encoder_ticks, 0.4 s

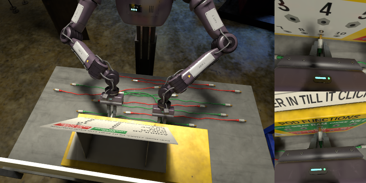R joints 41 31 -58 93 -48 -60 -76, 584 -99 142, 57 0 -82, 1 -100 0, 16. L joints 50 41 -82 88 -29 -46 -74, 578 166 66, 57 1 -82, 1 -100 0, 16. Torso joints 867. Base. Camera 937 102 956, -54 -9 -84, -15 99 -1
2520,2405,1384,3102,1508,1369,1184,16,2613,2517,1117,3052,1713,1530,1205,16,867,0,0,2048

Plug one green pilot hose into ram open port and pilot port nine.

2534,2393,1381,3070,1516,1384,1170,0,2619,2502,1122,3021,1707,1544,1199,0,867,0,0,2048
